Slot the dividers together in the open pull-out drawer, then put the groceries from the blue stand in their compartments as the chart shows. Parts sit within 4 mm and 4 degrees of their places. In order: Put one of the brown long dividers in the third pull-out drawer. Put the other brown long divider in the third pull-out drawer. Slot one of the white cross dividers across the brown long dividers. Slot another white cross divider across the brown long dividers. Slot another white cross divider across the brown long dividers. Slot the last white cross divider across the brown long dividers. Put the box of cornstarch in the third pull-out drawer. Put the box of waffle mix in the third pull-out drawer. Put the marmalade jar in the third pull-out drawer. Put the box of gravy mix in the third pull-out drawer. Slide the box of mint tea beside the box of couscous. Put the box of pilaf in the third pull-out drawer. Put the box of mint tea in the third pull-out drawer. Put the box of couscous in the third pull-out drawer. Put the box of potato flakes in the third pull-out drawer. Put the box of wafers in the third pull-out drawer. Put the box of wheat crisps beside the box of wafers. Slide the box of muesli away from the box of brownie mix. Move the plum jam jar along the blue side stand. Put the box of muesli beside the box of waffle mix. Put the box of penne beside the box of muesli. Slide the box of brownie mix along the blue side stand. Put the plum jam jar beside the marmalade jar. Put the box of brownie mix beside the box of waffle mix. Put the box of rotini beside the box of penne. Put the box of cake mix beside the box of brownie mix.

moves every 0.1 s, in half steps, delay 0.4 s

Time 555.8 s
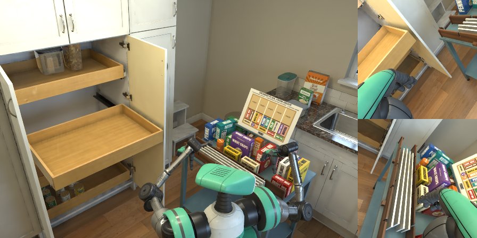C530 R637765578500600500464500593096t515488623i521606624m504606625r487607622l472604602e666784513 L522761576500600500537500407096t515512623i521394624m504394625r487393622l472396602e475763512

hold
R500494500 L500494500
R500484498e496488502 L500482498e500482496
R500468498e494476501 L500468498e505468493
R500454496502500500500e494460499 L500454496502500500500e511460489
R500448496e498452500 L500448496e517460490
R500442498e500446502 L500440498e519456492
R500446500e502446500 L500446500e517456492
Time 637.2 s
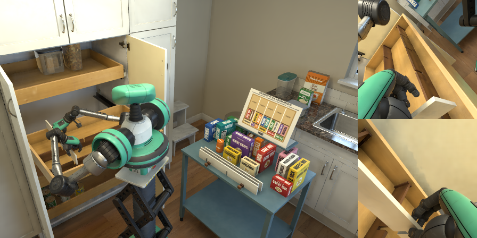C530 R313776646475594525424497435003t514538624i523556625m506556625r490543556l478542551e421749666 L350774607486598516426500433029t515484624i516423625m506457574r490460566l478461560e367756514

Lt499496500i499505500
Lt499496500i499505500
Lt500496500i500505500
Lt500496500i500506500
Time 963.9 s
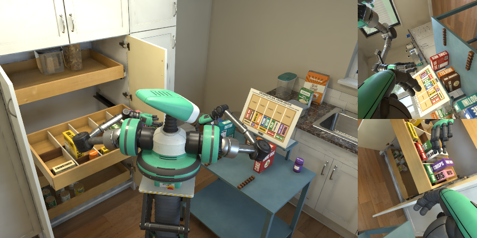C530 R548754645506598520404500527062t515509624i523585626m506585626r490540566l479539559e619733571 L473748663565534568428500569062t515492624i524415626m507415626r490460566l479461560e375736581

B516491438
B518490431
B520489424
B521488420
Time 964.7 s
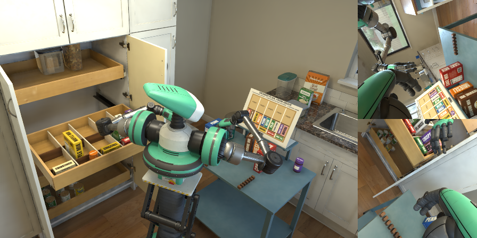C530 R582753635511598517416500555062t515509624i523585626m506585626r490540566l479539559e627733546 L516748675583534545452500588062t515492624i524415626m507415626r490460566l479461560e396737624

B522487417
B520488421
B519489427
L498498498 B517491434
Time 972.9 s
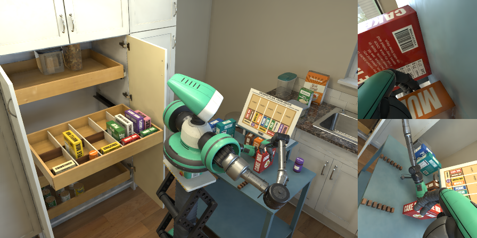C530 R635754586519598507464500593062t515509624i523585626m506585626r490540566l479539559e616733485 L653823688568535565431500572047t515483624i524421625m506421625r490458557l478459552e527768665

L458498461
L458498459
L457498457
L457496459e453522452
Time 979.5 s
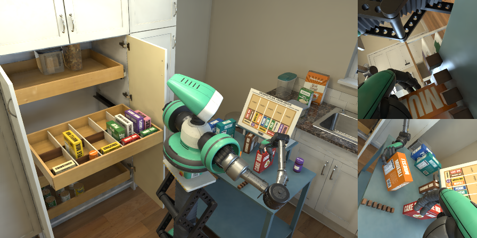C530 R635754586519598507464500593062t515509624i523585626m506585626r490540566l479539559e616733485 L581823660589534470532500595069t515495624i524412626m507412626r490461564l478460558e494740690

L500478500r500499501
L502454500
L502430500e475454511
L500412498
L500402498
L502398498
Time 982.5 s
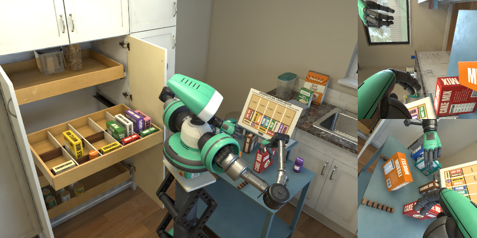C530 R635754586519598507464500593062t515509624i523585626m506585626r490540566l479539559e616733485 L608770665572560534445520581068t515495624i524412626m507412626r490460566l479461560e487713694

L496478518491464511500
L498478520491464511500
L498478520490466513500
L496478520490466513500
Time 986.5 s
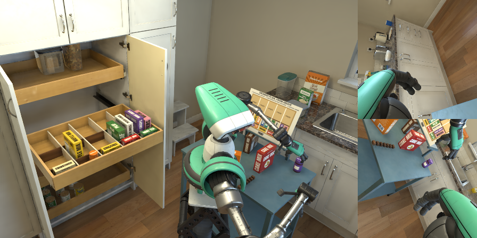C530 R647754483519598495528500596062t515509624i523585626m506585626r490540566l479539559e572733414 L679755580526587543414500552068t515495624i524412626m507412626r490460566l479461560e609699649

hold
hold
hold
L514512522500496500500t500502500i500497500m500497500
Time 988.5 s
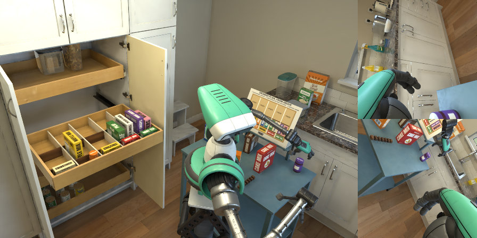C530 R647754479519598494531500595062t515509624i523585626m506585626r490540566l479539559e569733412 L710781629516587547405500533073t515497624i524409626m507409626r490460566l479461560e607710652

L543548580500490498500
L528552554500494498500
L515548526
L505532507500498498500
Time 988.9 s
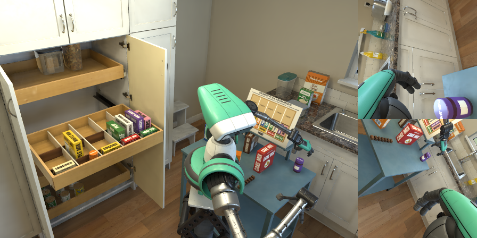C530 R647754479519598494531500595062t515509624i523585626m506585626r490540566l479539559e569733412 L720791648511587548403499524073t515497624i524409626m507409626r490460566l479461560e614712647

hold
hold
hold
hold
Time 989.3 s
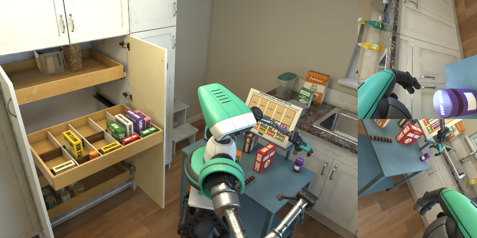C530 R647754479519598494531500595062t515509624i523585626m506585626r490540566l479539559e569733412 L725801658510587549402500520073t515497624i524409626m507409626r490460566l479461560e621718640

L499520492502502500500
L497542488
L497552488
L500546496
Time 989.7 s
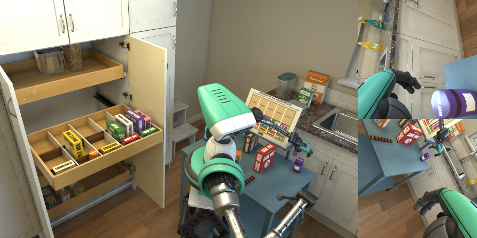C530 R646754479519598494531500595062t515509624i523585626m506585626r490540566l479539559e569733412 L725802658510587549402501520073t515497624i524409626m507409626r490460566l479461560e622719639

L500542498
L500538500
L500522500
L500508500
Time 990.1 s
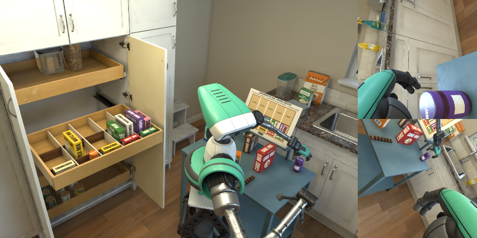C530 R647754479519598494531500595062t515509624i523585626m506585626r490540566l479539559e569733412 L724810656510586549402500520073t515497624i524409626m507409626r490460566l479461560e623723637

hold
hold
Lt500497500i500502500m500503500
Lt500495500i500504500m500505500
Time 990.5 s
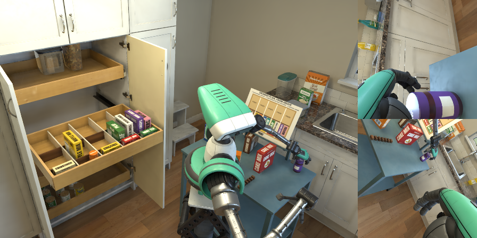C530 R647754479519598494531500595062t515509624i523585626m506585626r490540566l479539559e569733412 L725816656510586549402500520073t515497624i524409626m507409626r490460566l479461560e625728633

Lt500495500i500504500
Lt500495500i500505500m500505500
Lt500496500i500505500m500505500
Lt500496500i500505500m500505500
Lt500496500i500505500m500506500
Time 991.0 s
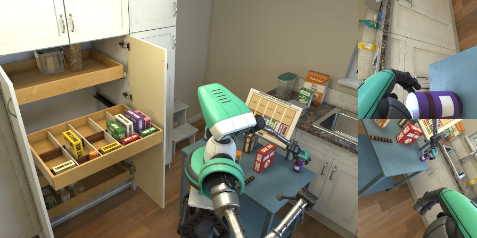C530 R647754479519598494531500595062t515509624i523585626m506585626r490540566l479539559e569733412 L724816656511586549402500520067t515494624i524412626m507413626r490460566l479461560e625728633

Lt500496500i500505500m500506500
Lt500496500i500505500m500506500
Lt500494500i499503500m500504499
Lt501476496i499510498m499511496r500500498l500500498
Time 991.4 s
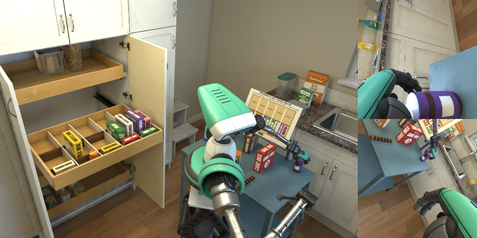C530 R647754479519598494531500595062t515509624i523585626m506585626r490540566l479539559e569733412 L724816656511586549402500520056t515489624i524418626m507418626r490460566l479461560e625728633

Lt503460489i498518496m499518493r500500497l501500497
Lt504456486i498521496m499520493r500500497
Lt504456485i498523495m500522493r500500497l501499497
Lt504456485m500523493r500500497
Lr500500497l500500498
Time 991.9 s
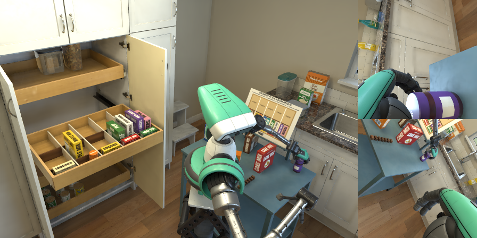C530 R647754479519598494531500595062t515509624i523585626m506585626r490540566l479539559e569733412 L724816656510586549402500520049t515486624i524421625m506423625r490460565l479461559e625728633

Lm499523492r500500497l500500498
hold
Lr500499497l500499498
hold
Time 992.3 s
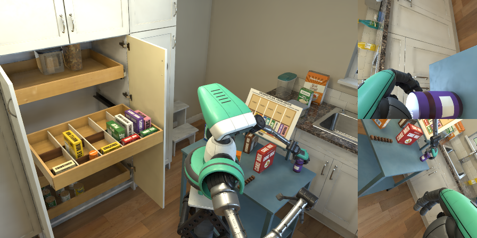C530 R647754479519598494531500595062t515509624i523585626m506585626r490540566l479539559e569733412 L724816656510586549402500520048t515485624i525421625m507423625r490460561l479460555e625728633

L500494500
L500474498r500499499l500499498
L495452493500498502500
L475454473500490502500
L456470448500480502500r499499499
L445486433500476500500
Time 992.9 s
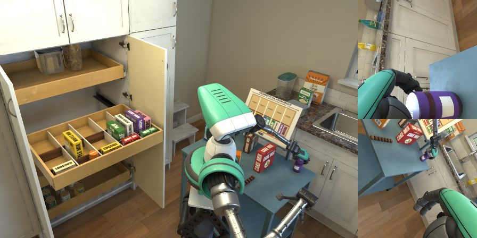C530 R647754479519598494531500595062t515509624i523585626m506585626r490540566l479539559e569733412 L724816656510586549402500520048t515485624i525421625m506423625r490459557l478460552e625728633

L446492431500474500500
L444498431500472500500
L444498431500472500500e500496502
L443500433500472502500e504494496
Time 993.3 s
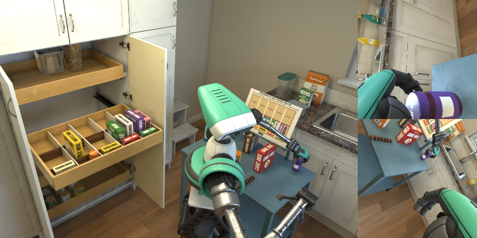C530 R647754479519598494531500595062t515509624i523585626m506585626r490540566l479539559e569733412 L718808649505586550401499512048t515485624i525421625m506423625r490458556l478459551e621722640

L443498433500472502500e513496489
L442498431500472502500
L442500431500474502500
L442500431500474502500
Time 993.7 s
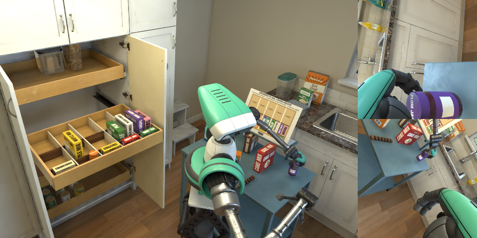C530 R647754479519598494531500595062t515509624i523585626m506585626r490540566l479539559e569733412 L706808636497587550400501493048t515485624i525421625m506423625r490458556l478459551e618720643

L441500433500472502500
L442500431500472502500
L445504435502474502500
L459524453502482502500e524516469
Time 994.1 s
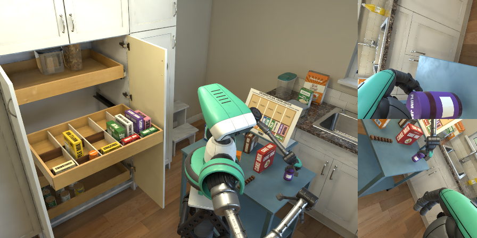C530 R647754479519598494531500595062t515509624i523585626m506585626r490540566l479539559e569733412 L694808622488587548403501475048t515485624i525421625m506423625r490458556l478459551e620720641

L477540473500488502500e519516472
L489542491500494502500
L496532496
L500516498
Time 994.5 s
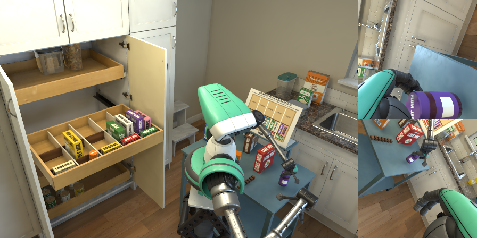C530 R647754479519598494531500595062t515509624i523585626m506585626r490540566l479539559e569733412 L683808609480587545409501458048t515485624i525422625m506423625r490458556l478459551e623723637

hold
L498506498t507457485i497524495r500499500
hold
L498506500t505466491i497518497m500518495
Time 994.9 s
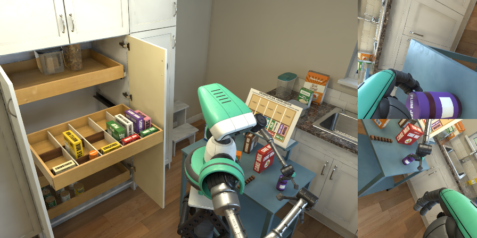C530 R647754479519598494531500595062t515509624i523585626m506585626r490540566l479539559e569733412 L681816607477586545411500454048t513485624i525422625m506423625r490458556l478459551e626726632

L500502500t502488499i499506500m500506499r500501500
L500498500t500501500i501499500m500499500
Li501499500
Lt500501500i500498500m500498500
Lt500501500i500498500m500498500
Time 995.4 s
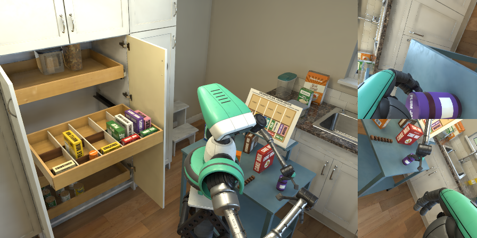C530 R646754479519598494531500595062t515509624i523585626m506585626r490540566l479539559e569733412 L681816607478587545411501454048t513485624i524422625m505423625r490457556l478459551e626726632

Lt500505500i500494500m501495500r500500501l500501501
Lt501510499i500490500m501488499r500502503l501502503
L500496500t502508500m501491500r500501506l501501505
L500476500t501503500i499497500m500496500r500501504
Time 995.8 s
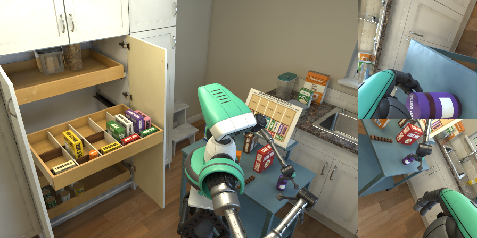C530 R647754479519598494531500595062t515509624i523585626m506585626r490540566l479539559e569733412 L681816607477587545411500454053t513488625i525420625m505421626r490458556l478459551e626726632

L500452498t501499500i499501500m500501500l500500502
L499426494500504500500r500500502l500500502
L496414485498510502500
L491424471496522504500r500500502l500500502e488462521
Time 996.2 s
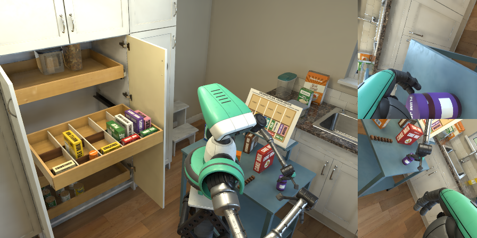C530 R647754479519598494531500595062t515509624i523585626m506585626r490540566l479539559e569733412 L681815607477587544411500454071t514496624i524410626m506410625r490459560l479460554e626726632

L489442454493532505500r500500502l500500502
L486454448493538507500r500500502
L486458446493538507500r500500502
L486458446491538505500l501500501
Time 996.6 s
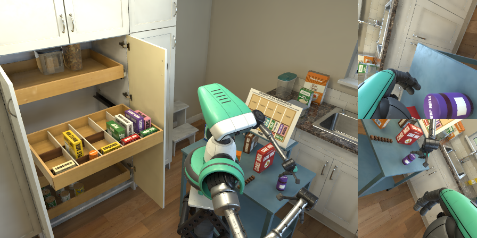C530 R647754479519598494531500595062t515509624i523585626m506585626r490540566l479539559e569733412 L681802606479587545410500457069t515495624i524411626m506411625r490459563l478460557e624721637

L486456446491538505500
L486456448491538507500
L486458448491538507500
L488458448491538507500
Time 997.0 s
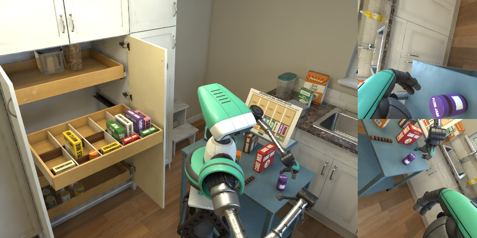C530 R647754479519598494531500595062t515509624i523585626m506585626r490540566l479539559e569733412 L678792596486588545402494481069t515495624i524411626m506411625r490459565l478460559e621715640

L488458448491538505500e493482505
L488456448491538505500e496476504
L486456448491538505500e496480502
L486456448491538507500
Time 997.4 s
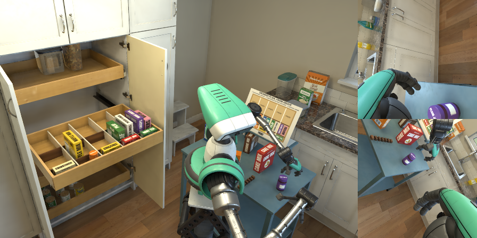C530 R647754479519598494531500595062t515509624i523585626m506585626r490540566l479539559e569733412 L675782584496591542401489512069t515495624i524411626m506411625r490460566l479460559e619712643

L488456448491538507500
L488458448491538507500
L488458448491538505500
L488456448491538505500
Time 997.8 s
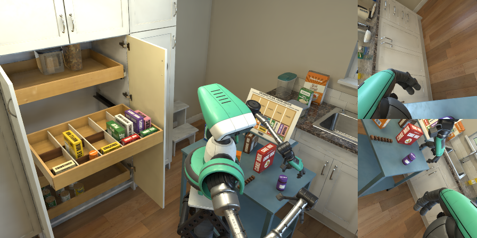C530 R647754479519598494531500595062t515509624i523585626m506585626r490540566l479539559e569734412 L673774574502592538407487536069t515495624i524411626m506411625r490460566l479460559e618709643

L488456448491538505500
L488458450491538507500
L489460452491536505500
L493466461493530505500
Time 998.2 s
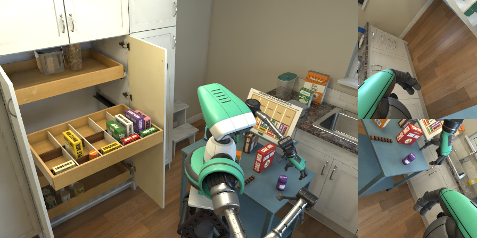C530 R647754479519598494531500595062t515509624i523585626m506585626r490540566l479539559e569733412 L670766564507594532421486560069t515495624i523411626m506411625r490460566l479460559e618706643

L493474471496522504500
L496486485498512502500
L499496494
hold
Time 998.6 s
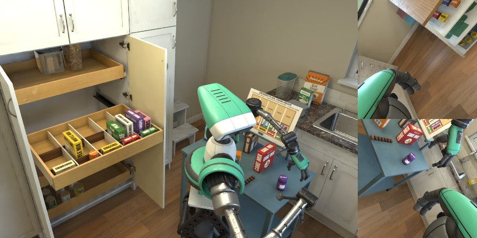C530 R647754479519598494531500595062t515509624i523585626m506585626r490540566l479539559e569733412 L668757553511596524441487580069t515495624i523411626m506411625r490460566l479460559e620704641

L500500500
hold
B500500503
B499500510
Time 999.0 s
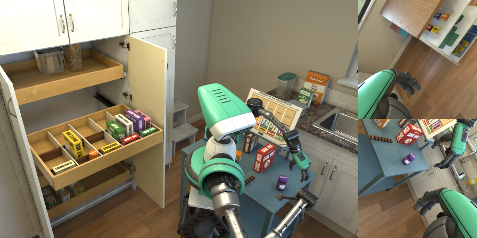C530 R647754479519598494531500595062t515509624i523585626m506585626r490540566l479539559e569733412 L667754549512597521450487586069t515495624i523411626m506411625r490460566l479460559e621703640

B499500518
B498500526
B498500534
B497499542
B497499548
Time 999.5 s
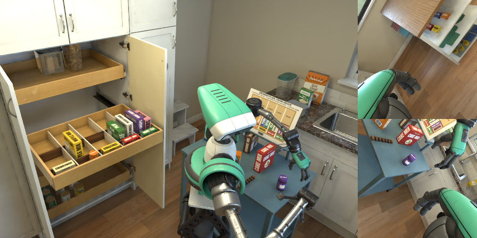C530 R647754480519598494529500596062t515509624i523585626m506585626r490540566l479539559e571733412 L667754551512597522448487585069t515495624i523411626m506411625r490460566l479460559e620703640

B496499555
B496500561
B496499567
B496499571
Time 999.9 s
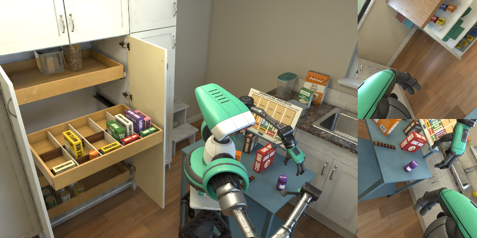C530 R652754490520598496519500598062t515509624i523585626m506585626r490540566l479539559e581733414 L663754562509597522440488579069t515495624i523411626m506411625r490460566l479460559e609703646

B495499576
B495499580
B495499584
B495499586
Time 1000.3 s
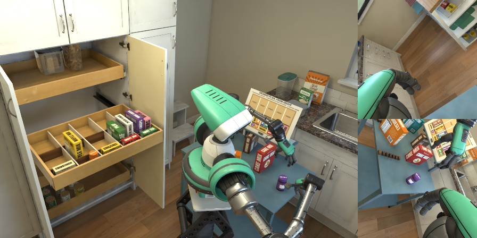C530 R656754508520598500501500600062t515509624i523585626m506585626r490540566l479539559e599733420 L655754580505597524427488567069t515495624i523411626m506411625r490460566l479460559e588703653

B494499588
B494499589
B494499589
B494499589
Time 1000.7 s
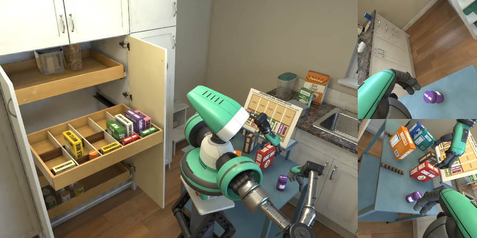C530 R658754531520598504478500598062t515509624i523585626m506585626r490540566l479539559e622733432 L640754602500597524413488548069t515495624i523411626m506411625r490460566l479460559e559703657

B494498588
B495499586
B495499583
B495499580
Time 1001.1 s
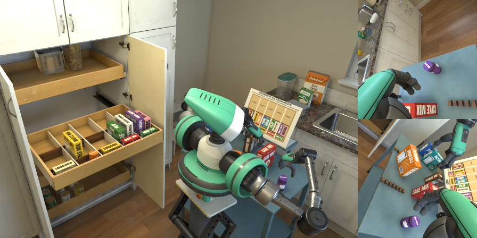C530 R653754556518598509455500589062t515509624i523585626m506585626r490540566l479539559e644733452 L618754620494597523404488525069t515495624i523411626m506411625r490460566l479460559e526703653

B495499576
B495499572
B496499567
B496499561
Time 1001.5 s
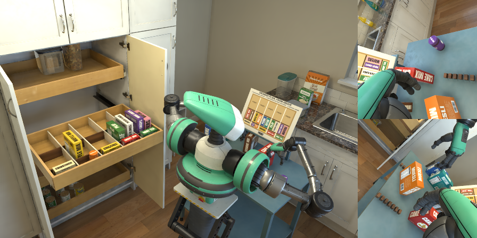C530 R643754579515598513435500576062t515509624i523585626m506585626r490540566l479539559e659733475 L594754633488597521401488501069t515495624i523411626m506411625r490460566l479460559e495703642

B497500554
B497500548
B497499541
B497499534
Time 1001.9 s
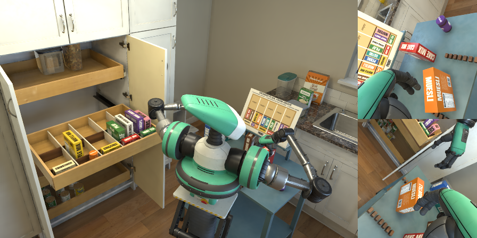C530 R631754595512598516421500561062t515509624i523585626m506585626r490540566l479539559e667733497 L572754638484597518403488481069t515495624i523411626m506411625r490460566l479460559e473703627

B498500526
B499500519
B500500511
hold
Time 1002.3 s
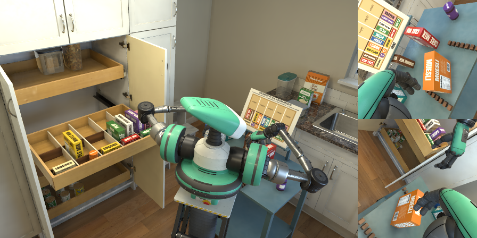C530 R621754604510598517413500550062t515509624i523585626m506585626r490540566l479539559e670733513 L557754639482597516406488469069t515495624i523411626m506411625r490460566l479460559e459703614

hold
hold
hold
L518498504500490500500t500499500i500501500m500501500
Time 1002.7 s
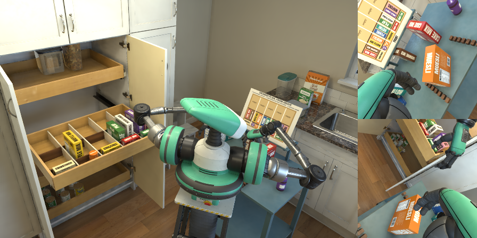C530 R617754607509598518411500546062t515509624i523585626m506585626r490540566l479539559e671733520 L551754639481597515407488464069t515495624i523411626m506411625r490460566l479460559e454703608

L535500512500480500500
L552500520500472500500
L562500523500468500500
L568498524500464500500
